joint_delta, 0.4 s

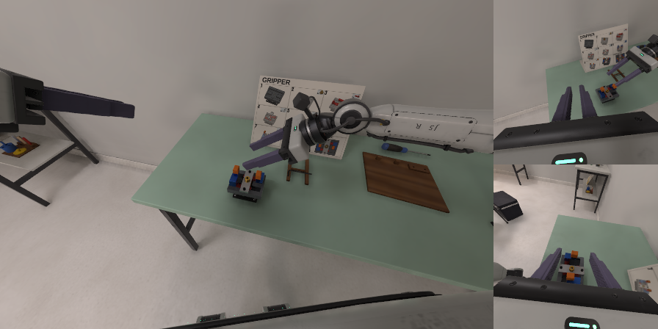R joints 92 56 -100 113 -75 33 -22, 492 -63 191, 29 72 -63, 93 -36 1, 71. L joints 77 73 -41 134 -94 71 31, 455 190 377, 69 -43 -58, -53 -85 0, 19. Torso joints 344. Base. Head -7 48. Camera 149 -9 532, 67 -8 -74, -11 -99 0

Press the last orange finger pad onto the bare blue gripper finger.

R522592546535575575438513 L500500500500499501500500 B500500500 E500500
